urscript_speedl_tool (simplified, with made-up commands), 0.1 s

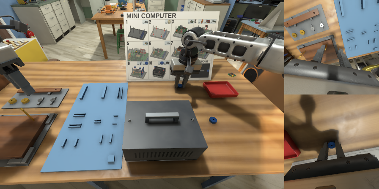R 175 361 431, 0 100 0, -100 0 -2, 23. L -334 223 257, 0 100 -1, 87 0 -49, 44. Base. Head -6 45. Camera 370, 0 70 71, 100 0 0

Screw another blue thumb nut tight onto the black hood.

right: speedl(in_tool([0.020, 0.011, -0.096, 0.00, 0.00, -0.09]), a=5)
right: rq_move(255)
left: speedl(in_tool([0.000, 0.000, 0.000, 0.00, 0.00, 0.00]), a=5)
left: rq_move(154)
set_base([0.000, 0.000, 0.00])
set_head([0.00, 0.00])
